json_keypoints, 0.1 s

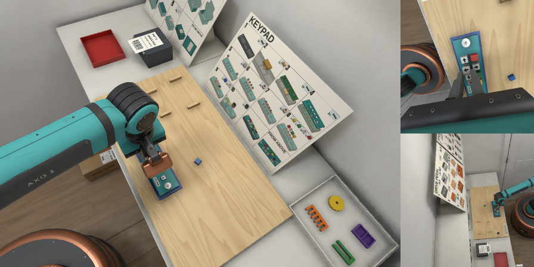R 609 127 88, 0 0 -100, 100 -3 0, 16. Camera 549 -165 721, 31 37 -87, 84 -54 7
{"arm": {"points": [609.0, 126.9, 208.2, 591.2, 127.4, 88.1, 627.7, 126.3, 88.3]}}

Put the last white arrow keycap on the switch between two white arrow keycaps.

{"arm": {"points": [615.9, 127.0, 209.1, 606.3, 127.3, 89.1, 626.3, 126.7, 89.1]}}
